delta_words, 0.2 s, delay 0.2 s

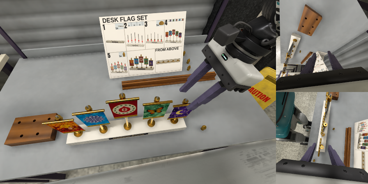R 153 330 211, -34 94 -5, -14 0 99, 54. L -472 290 243, 45 74 50, -75 0 66, 51. Base. Head -10 55. Camera 553, 0 82 57, 100 0 0

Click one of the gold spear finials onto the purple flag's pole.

R up 14 tipaway 0 L right 0 B500500500
